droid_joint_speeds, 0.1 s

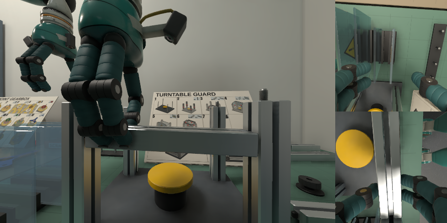R joints 132 29 -77 106 -68 87 104, 323 78 153, -1 -5 -100, -100 -1 1, 24, tips 0 -22 145, 12 18 147, -12 18 146. L joints 138 90 -96 105 -64 97 43, 448 315 236, 0 0 -100, 100 1 0, 56, tips 0 37 145, 12 -35 146, -12 -36 147. Torso joints 421. Base. Head 6 0. Camera 191 9 176, 100 10 0, 10 -100 0

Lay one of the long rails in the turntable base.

[-0.03, -0.02, -0.03, 0.01, -0.04, -0.03, 0.01, 0.93, 0.000, 0.000, 0.000, 0.000, 0.000, 0.000, 0.000, 0.000, 0.000, 0.00, 0.01, 0.00, 0.00, 0.00, 0.00, 0.00, 0.56, 0.000, 0.000, 0.000, 0.000, 0.000, 0.000, 0.000, 0.000, 0.000, 0.000, 0.000, 0.000, 0.00, 0.00, 0.00]
